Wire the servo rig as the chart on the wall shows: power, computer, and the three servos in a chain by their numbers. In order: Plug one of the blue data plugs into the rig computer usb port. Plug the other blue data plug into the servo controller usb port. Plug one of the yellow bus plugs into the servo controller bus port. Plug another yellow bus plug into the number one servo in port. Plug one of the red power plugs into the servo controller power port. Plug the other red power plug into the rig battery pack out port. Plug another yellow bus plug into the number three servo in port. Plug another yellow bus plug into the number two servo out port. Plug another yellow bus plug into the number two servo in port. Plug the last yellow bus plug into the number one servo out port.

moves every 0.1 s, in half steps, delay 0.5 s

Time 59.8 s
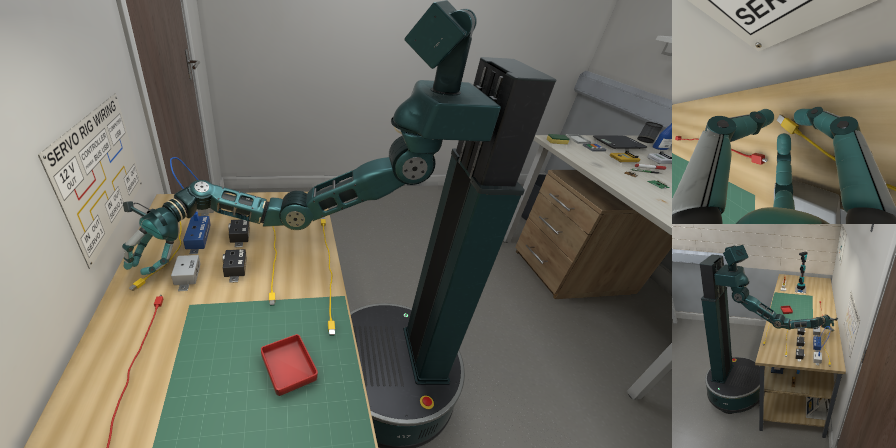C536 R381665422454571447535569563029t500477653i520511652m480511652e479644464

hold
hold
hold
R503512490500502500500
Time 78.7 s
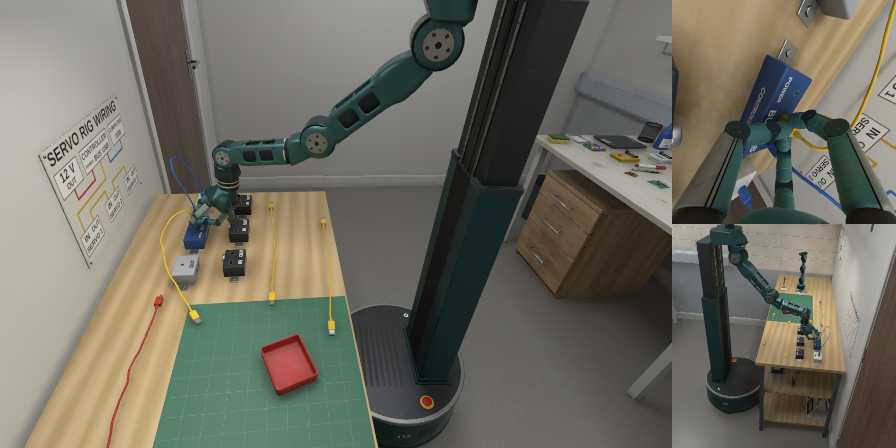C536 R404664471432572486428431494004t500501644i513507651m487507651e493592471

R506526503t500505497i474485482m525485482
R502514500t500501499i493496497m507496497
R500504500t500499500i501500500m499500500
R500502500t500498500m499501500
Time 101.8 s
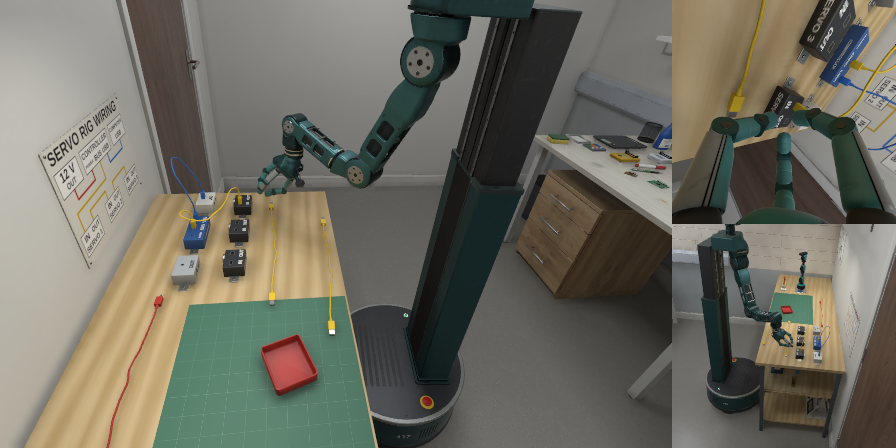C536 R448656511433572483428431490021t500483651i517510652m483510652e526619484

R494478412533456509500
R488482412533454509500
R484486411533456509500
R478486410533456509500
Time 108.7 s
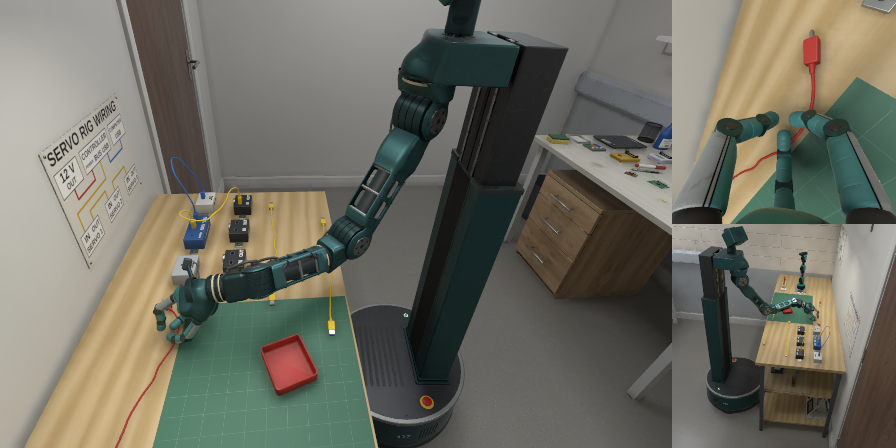C536 R417673381436577491576564511016t500484653i514508653m486508652e517642432

R488474498
hold
hold
hold
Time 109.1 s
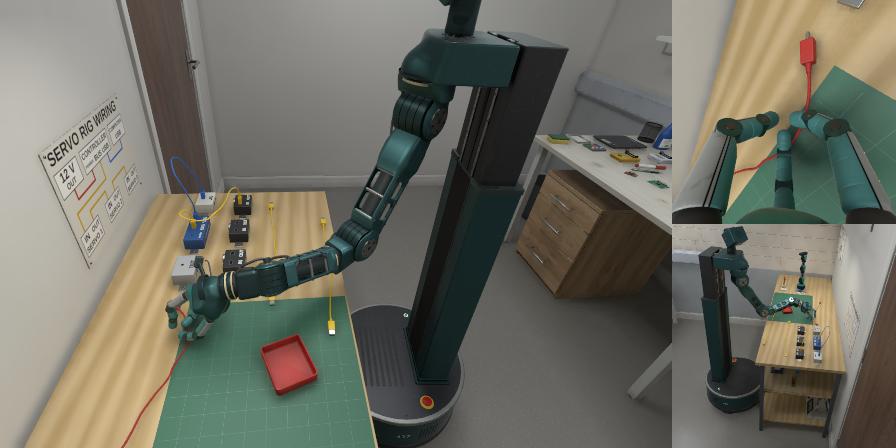C536 R422671382436577491576564511016t500484653i514508653m486508653e520644434

R499498510498506502500t500495499i504502499m496502500
R495494520496512501500t500492499i506504499m494504500
R494494527496518501500t500493500i506503500
R493492533494524503500
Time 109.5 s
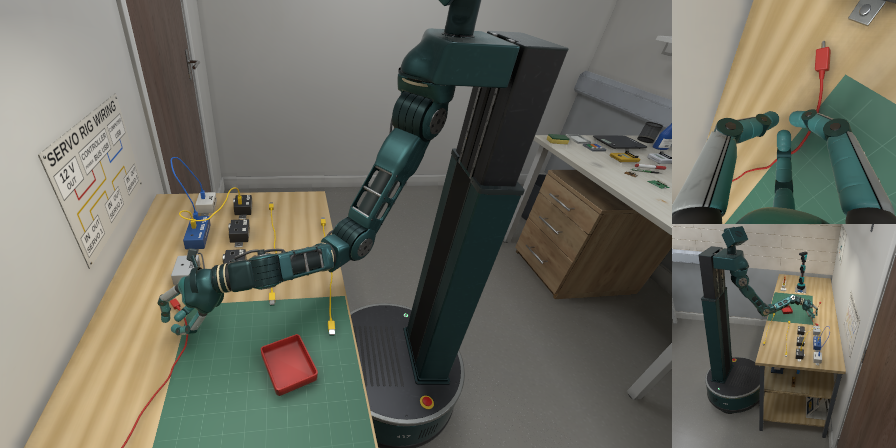C536 R420666381437577491576564511016t500484653i514508653m486508652e518643432

R493494535494526503500
R491496537495528503500
R487498539497530504500
R485500538499530504500
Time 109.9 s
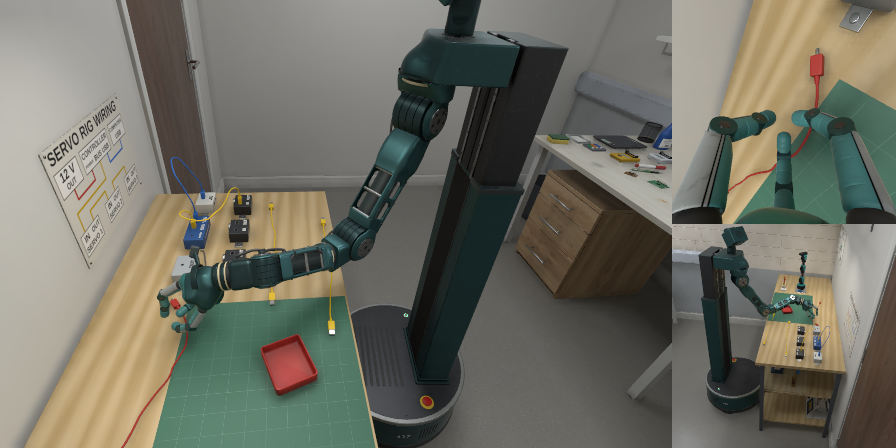C536 R419665384435576494576565505026t500478652i518510652m482510652e518643433

R483506534501528504500
R482510530504528503500
R483512524508524501500
R486510516510520501500
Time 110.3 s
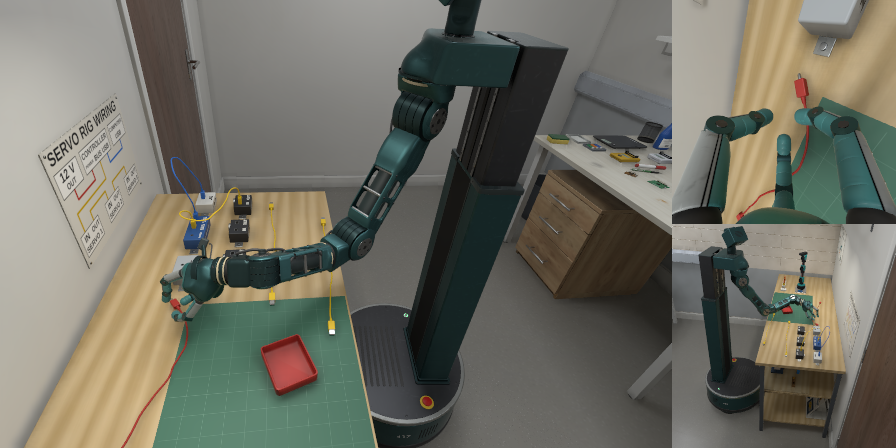C536 R417664392433574503573567487031t500476653i520512653m480512652e518642432

R490510511508516501500
R495506505506510499500
hold
R500500500500502500500
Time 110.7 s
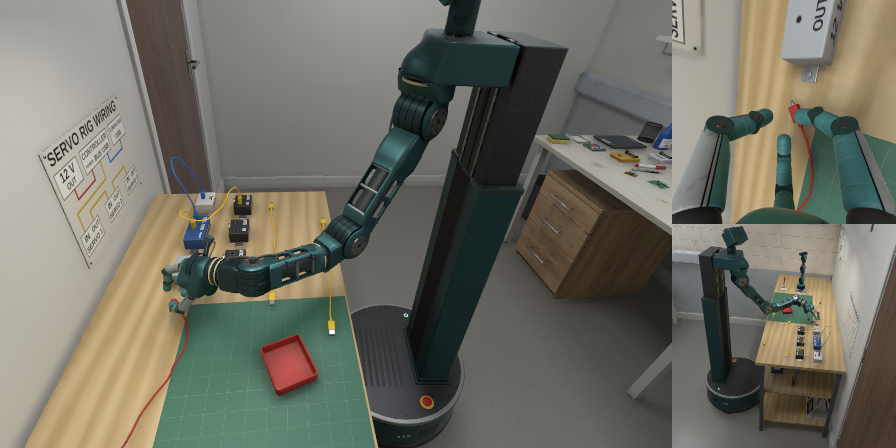C536 R414665400434573519568569473031t500476653i520512653m480512652e514639429

hold
hold
hold
hold
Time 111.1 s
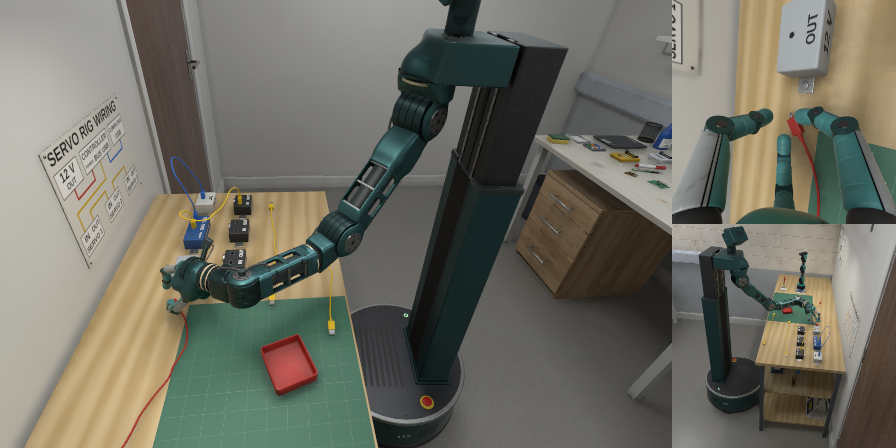C536 R412667402436571529565570471031t500476653i520512653m480512652e509633425

hold
R497510494500498500500
R493522489500498498500
R493526491
R496526497
R500518500
R500512500
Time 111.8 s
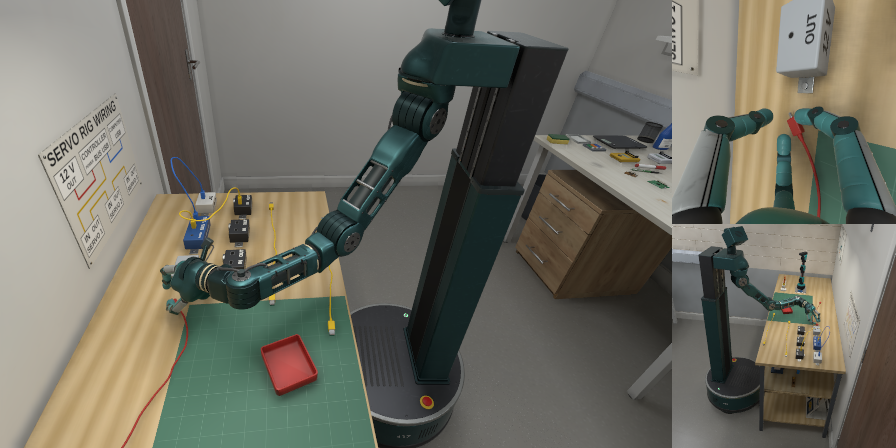C536 R412667402436571529565570470031t500476653i520512653m480512652e509633424

hold
Ri502501501m499501501
hold
Rt500506500i497498501m503498501
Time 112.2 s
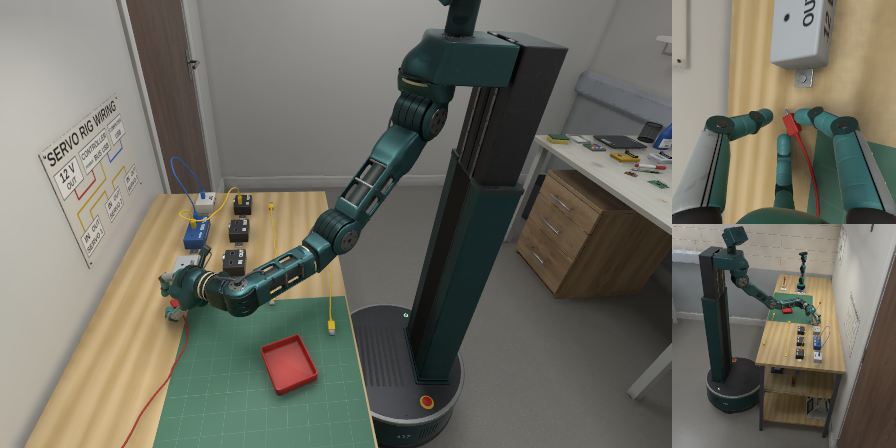C536 R411672401436571529565570471030t500476653i520511652m480512652e507630422

Rt500510500i493496501m508496501
Rt500509496i491495496m509495496
Rt500518490i478487486m522487486
Rt500525483i467481472m532481472
Rt500522485i466480470m534481471
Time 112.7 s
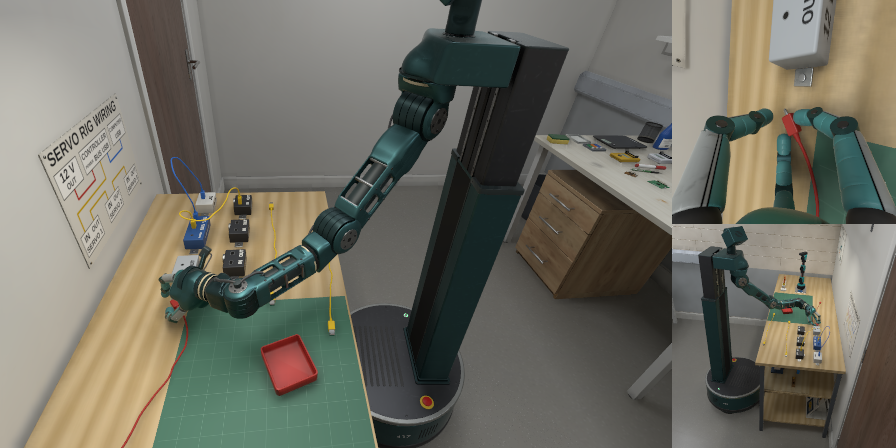C536 R411672401436571529565570471029t500476653i519511652m481511652e507629422

R502504502t500511492i466480470m534481471
Rt500505497i466480469m534480470
Rt500503499
hold
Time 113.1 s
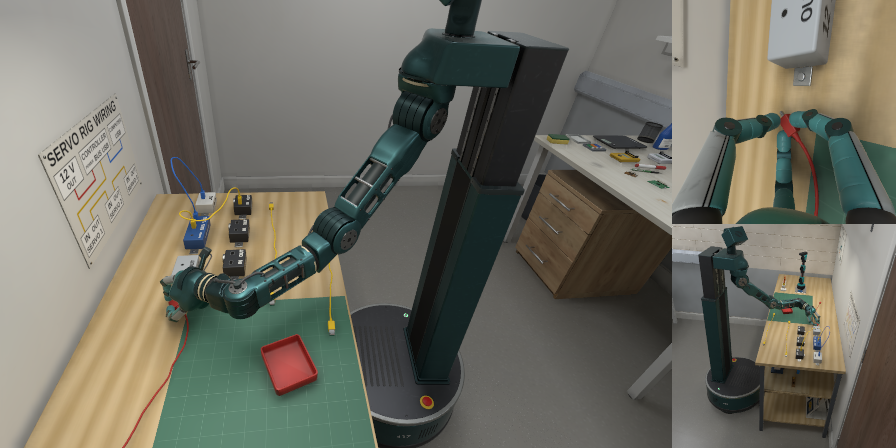C536 R411673401436571529565570471012t500489649i514508651m486508651e507629422

hold
Ri465481468
Ri465481468m535481469
Ri465481468m535481469
Ri465481468m535481469
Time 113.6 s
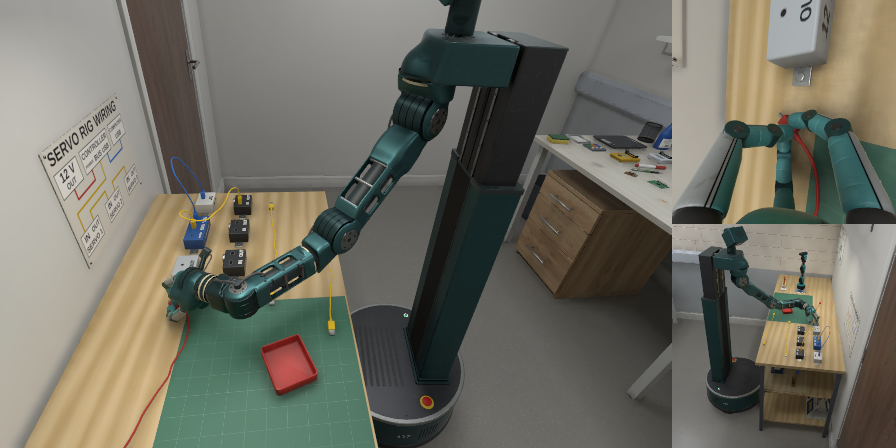C536 R411673401436571529565570471006t500504639i513507650m487508650e507630422

R500500502i465481468m535481469
R500490502t500502500i465481468m535481469e502488502
R500472502i465481468m535481469e502472502
R500456500i464481468m535481469e502462502
R502450500i464481468m535481469e504464503
R502454500i464481468m536481469e504464503
R500460500i464482467m536482468e502462500
R500462500t500501500i464482467m536482468e500462500
R500462500i464482467m536482468e500462500
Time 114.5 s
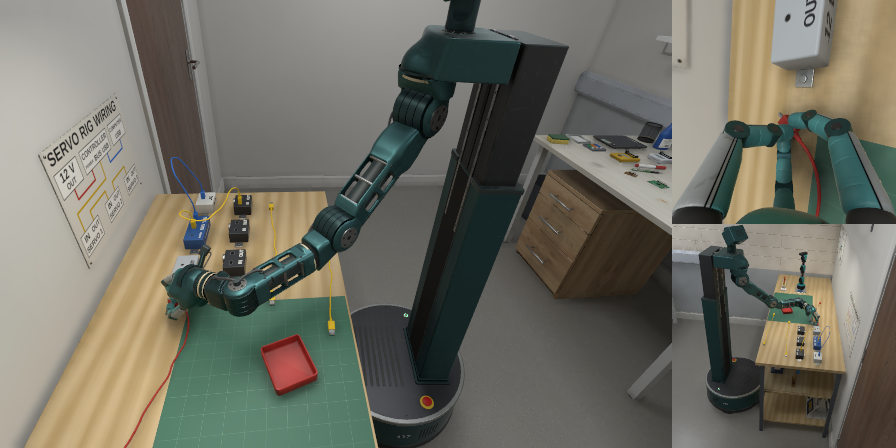C536 R411670401436572529565570471006t500504640i513507650m487508650e507627422

R500462500i464482467m536482468e500462500
R500462500i464482467m536482468e500462500
R500462500t500501501i464482467m536482468e500462500
R500468500i464482467m536482468e500460500
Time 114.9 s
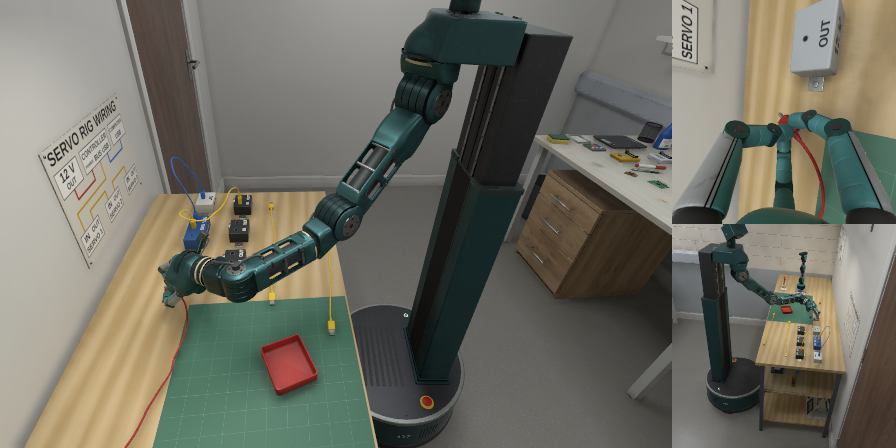C536 R411660401436572529565570471006t500504640i513507650m487508650e507619423

R500478500i464482467m536482468e498460498
Rt500500501i463482467m536482468e498478500
Ri463482467m536482468
Ri463483467m536482468
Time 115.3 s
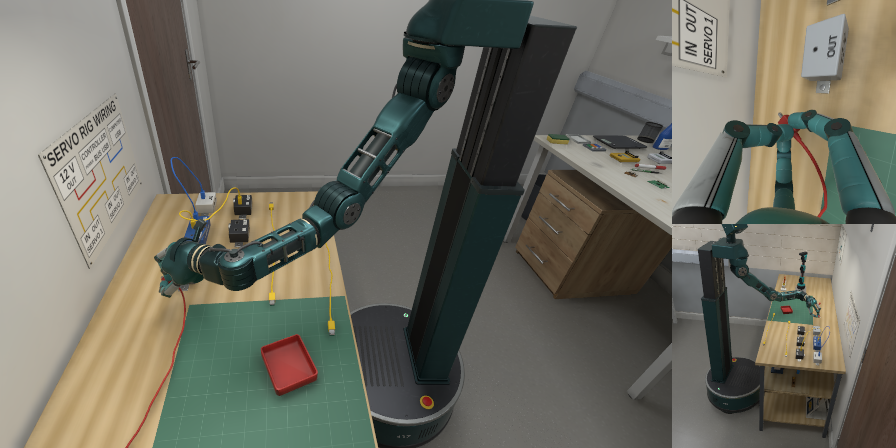C536 R411652401436572529565570471006t500504640i513507650m487508650e507611423

Ri463483466m537482467
Ri463483466m537483467
R503500505496502501500i463483466m537483467
R508502513487510504500t500499502i463483466m537483467
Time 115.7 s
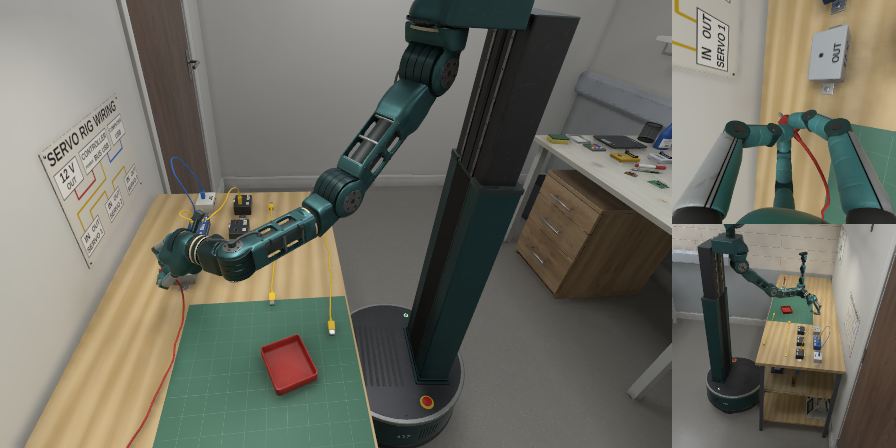C536 R411647401436572529565570471006t500504640i513507650m487508650e507603422

R513506524477520507500i463483466m537483467
R516506532469528508500i463483466m537483467
R521508541462534509500i463483466m537483467
R524508546458540512500i463483466m537483467
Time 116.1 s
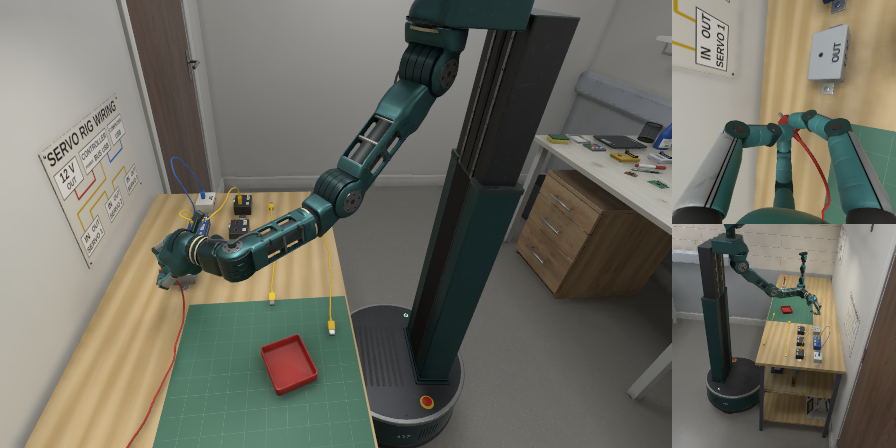C536 R411647401436572529565570470006t500503640i513507650m487508650e507604422

R526510548456542512500i463483465m537483466
R528510548456542512500i462483465m537483466
R528510548456542512500t500498503i462483465m537483466
R526510548454542512500i462483465m537483466
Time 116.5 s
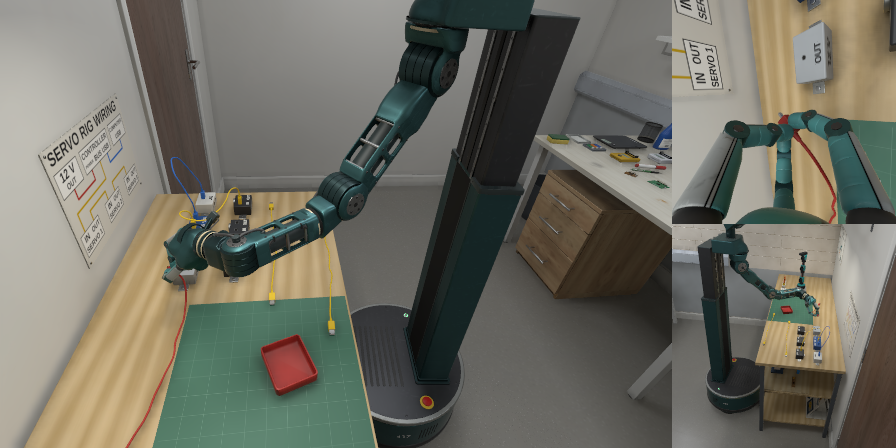C536 R414648406437573525555565448006t500503640i513507650m487508650e509607425

R524510548456542512500i462483465m538483466
R524510548456542512500i462483465m538483466
R524510548456542512500i462483465m538483466
R524508546456542512500t500497503i462483464m538483465
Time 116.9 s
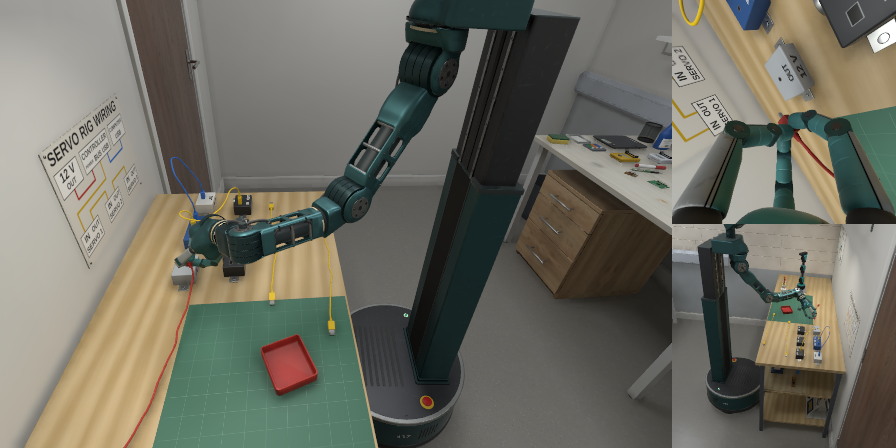C536 R420651416436574520528546416006t500503640i513507650m487508650e512613431

R522508547456544512500i462483464m538483465
R518508547456544510500i462483464m538483465
R516508545458542510500t500498503i462483465m538483466
R512508544458542510500t500499502i462483465m538483466
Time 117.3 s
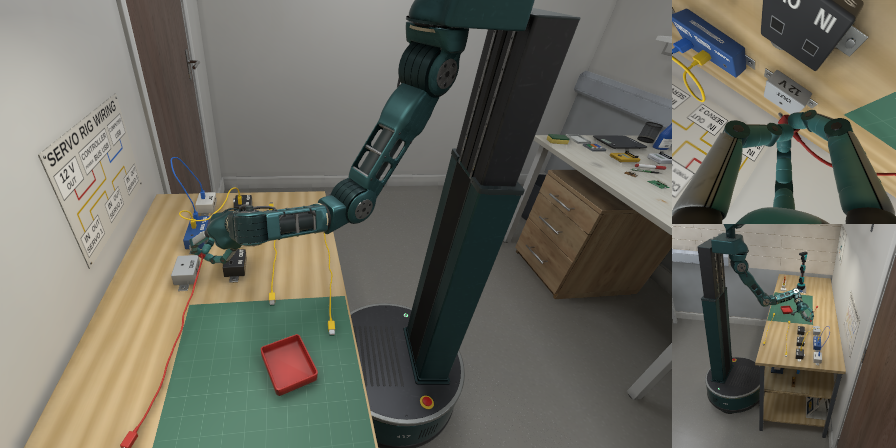C536 R425653427434574515495515401006t500503640i513507650m487508650e516618438

R508508545456544510500t500500501i462483465m538483466
R502506543456544510500t500501500i462483465m537483466
R497504540456544508500i462483465m537483466
R491504539456542508500i462483465m537483466
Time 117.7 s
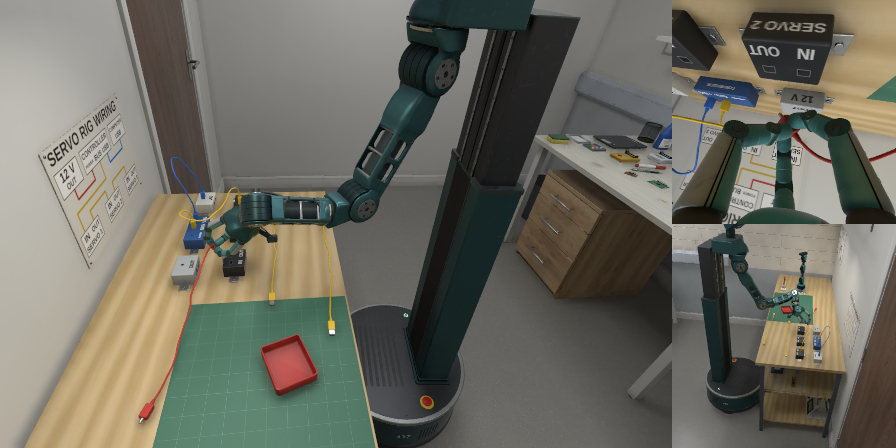C536 R430655436431572512464481409004t500501641i513507650m487508650e519621444

R487504537459544506500i462483465m537483466
R484504530459544504500i462483465m537483466
R483502524459542503500i462483465m537483466
R481502520462538501500i462483465m537483467
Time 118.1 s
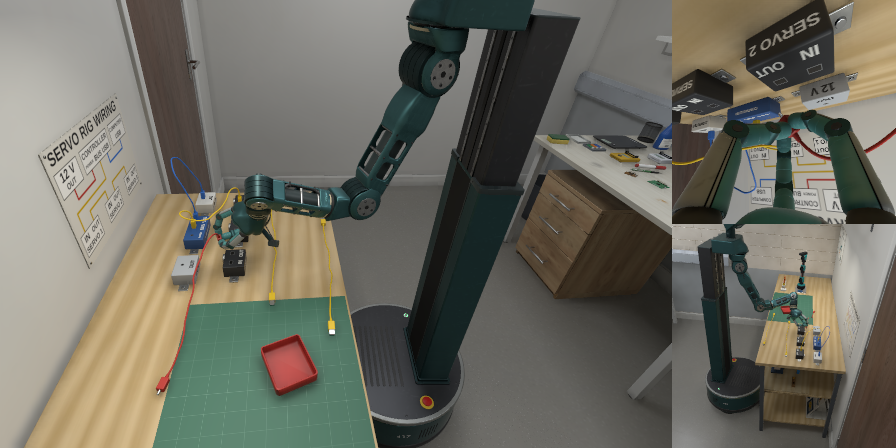C536 R431656446429570512441451436004t500501642i513507650m487508650e521624451

R478502515470530500500i462483465m537483467
R466500513484516500500i462483465m537483467
R456500512i462483465m537483467
R452500512i462483465m537483467
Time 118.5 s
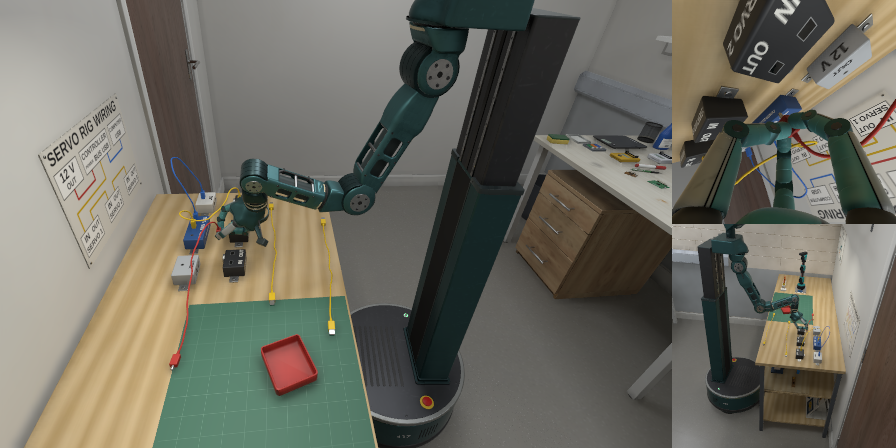C536 R429657453430570514429434476004t500501642i513507650m487508650e519623455

R454500512t500511492i464479468m535480470
R458500510
R462500509
R464500509t500510493m536479469
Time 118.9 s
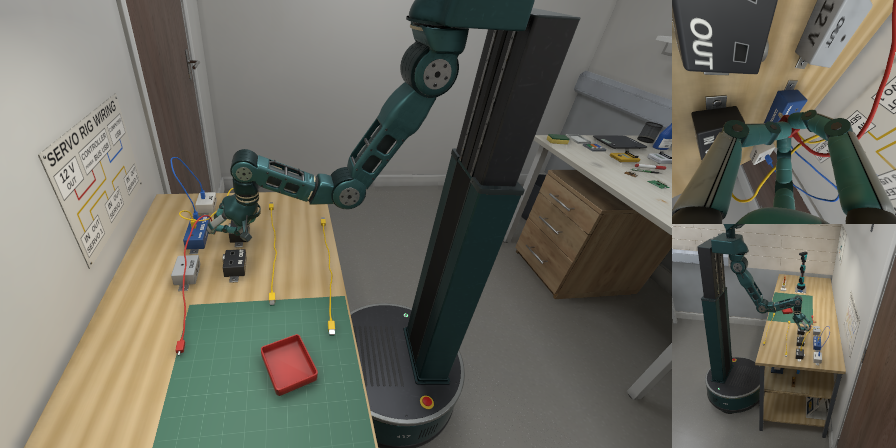C536 R422658457432572514427432502004t500501642i513507650m487508650e513621458

R467500508t500509494
R473500506
R481500505
Ri463479467
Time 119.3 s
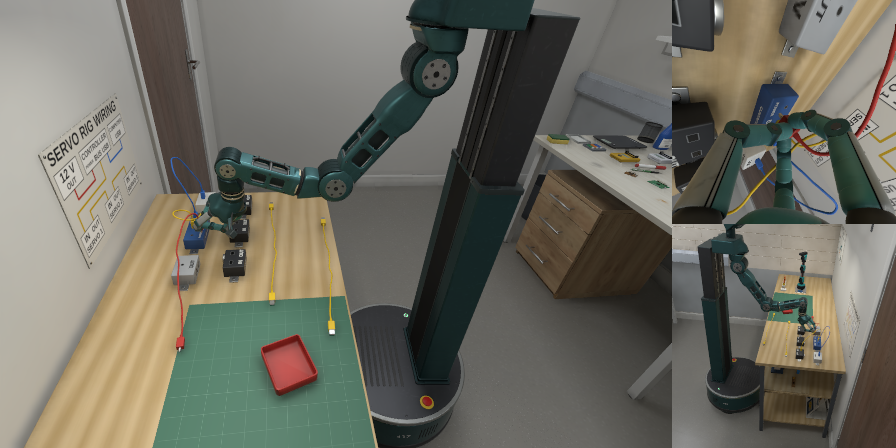C536 R413658459432572513427432502005t500503641i513507651m487508650e504615459

hold
Rt500509494m537479468
Ri463479466
hold
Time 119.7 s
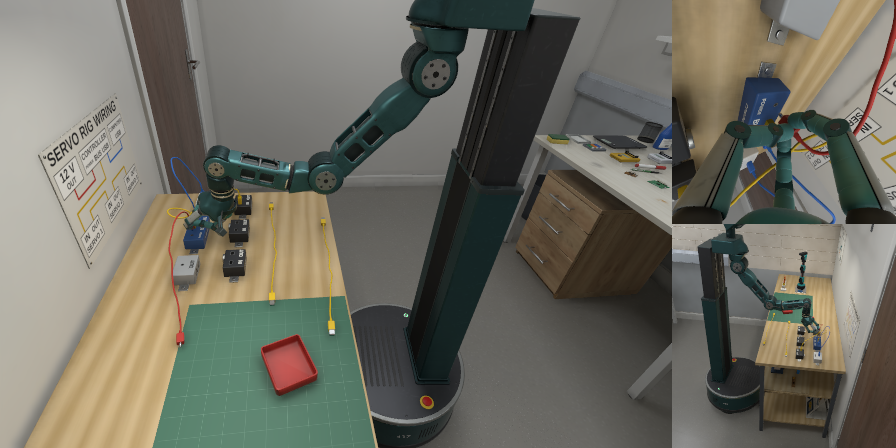C536 R406658461432572514427432501006t500504641i512507651m487508650e498611459

hold
hold
Rt500510493
hold
hold
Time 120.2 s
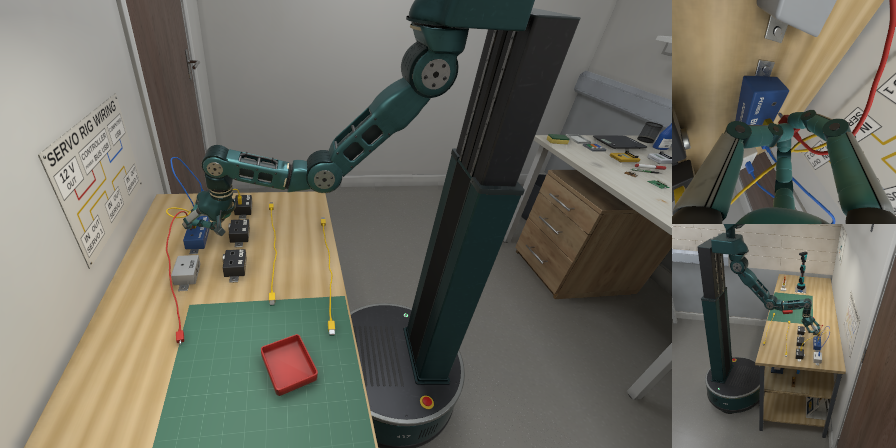C536 R406658461432572513427432501006t500504641i512507651m487508651e497610459

R500508498499500504500
R501518496501500508500
R500520498
R500516500
R500512500
R500510500
R500512500
R500516500
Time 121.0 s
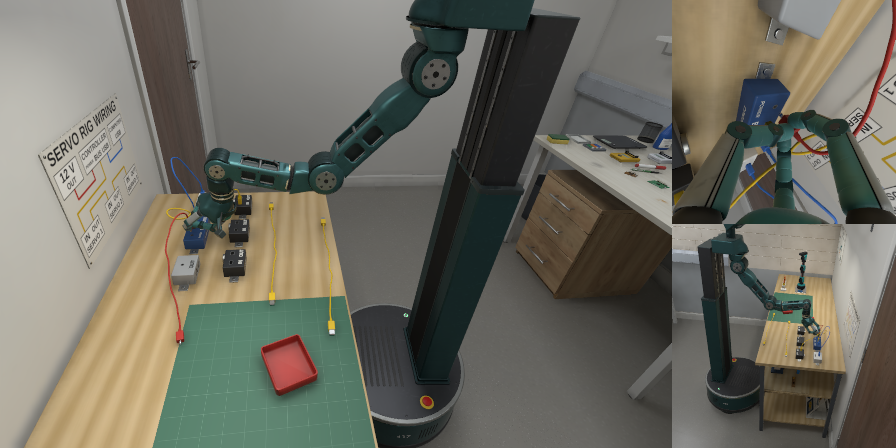C536 R406660461430570514429430501006t500504641i512507651m487508651e499611459

R500520500
R500522500
hold
R502518500
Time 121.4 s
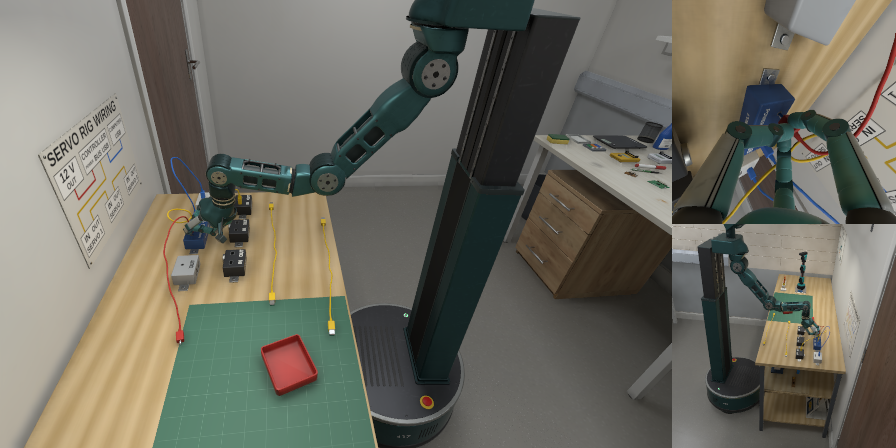C536 R406662461430570514430429501006t500504641i512507651m487508651e499612459

hold
hold
R502522500
R502528500
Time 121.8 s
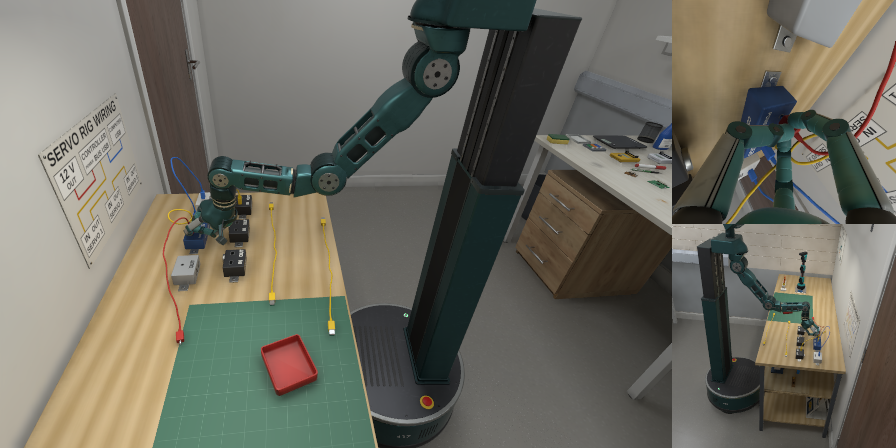C536 R405664461429569514431428501006t500505641i513507651m487508651e499612459

R502534500
R502536500
R502528500
R502528500
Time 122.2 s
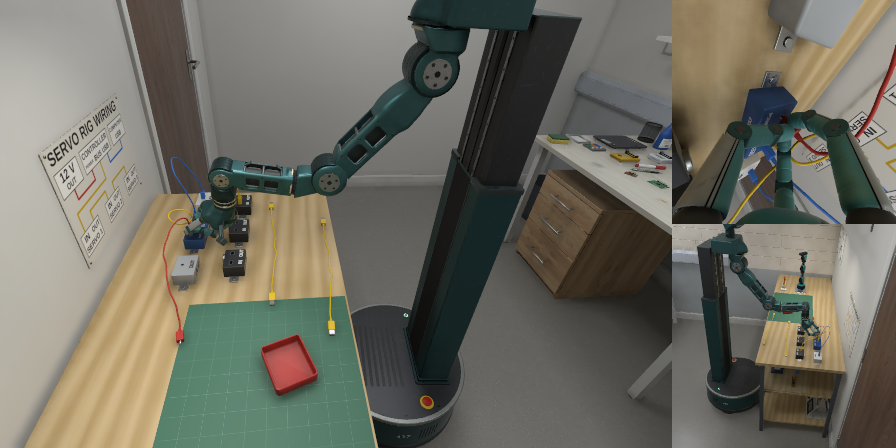C536 R406664461429569514431428501006t500505641i513507651m487508651e500612459

Rt500508495i462478466m538478467
hold
hold
R500516500t500500501i470483477m529483478
